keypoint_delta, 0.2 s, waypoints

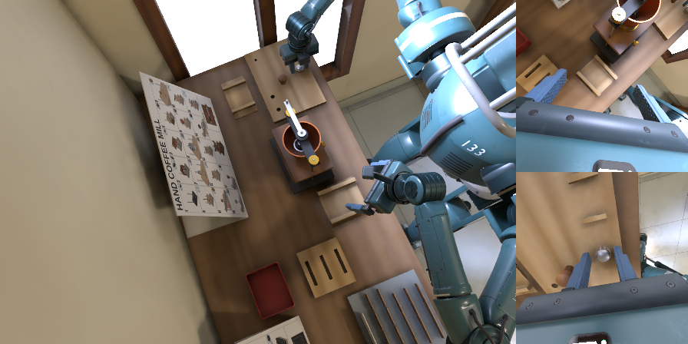R 27 1205 742, 0 100 0, 93 0 36, 38. L 168 1003 279, -41 87 27, 55 0 84, 110. Base. Camera 1241, -8 95 31, 100 9 0

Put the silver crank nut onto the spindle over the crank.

R502505501506501503494501498 L499500501501501500501501499 B500500500
